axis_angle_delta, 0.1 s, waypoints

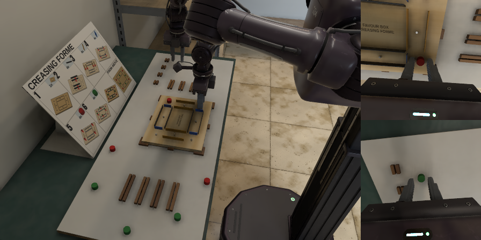R 561 -371 52, 0 0 -100, -100 0 0, 30. L 408 -94 49, 0 0 -100, 0 -100 0, 27. Base. Camera 295 738 733, 16 -72 -68, -98 -22 0

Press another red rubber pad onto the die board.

right position: 0.0 0.0 0.1; rotation: -0.61 -0.14 0.78 0.3
left position: 0.0 0.1 0.0; rotation: -0.60 -0.79 0.08 0.2; gripper: 2.2
base: 0.0 0.0 0.0
